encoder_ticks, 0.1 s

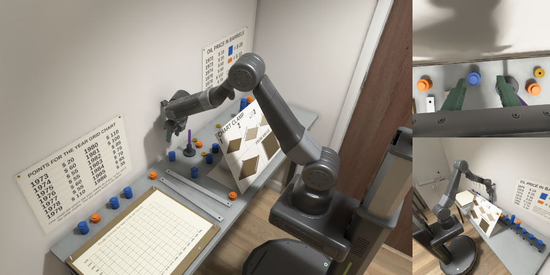R joints -13 51 69 -5 44 15, 712 67 115, 27 0 -96, 1 -100 0, 50. Torso joints 455. Base. Camera -81 882 1011, 46 -63 -62, -80 -60 1
1903,2629,2839,1993,2549,2220,50,455,0,0,2048

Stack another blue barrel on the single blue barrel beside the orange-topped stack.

1886,2664,2844,1987,2515,2245,50,455,0,0,2048
